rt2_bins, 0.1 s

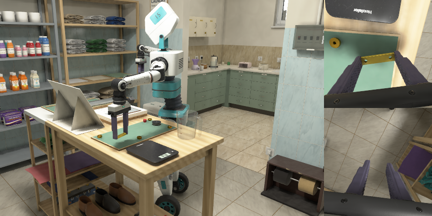R 378 -360 178, 0 -1 -100, 19 98 -1, 38. L 83 816 62, 0 0 -100, 26 97 0, 75. Base. Camera -470 2057 572, 25 -93 -26, -97 -26 1

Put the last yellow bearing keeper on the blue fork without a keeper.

0 128 128 128 128 128 128 179 140 116 135 129 128 139 125 128 128 128
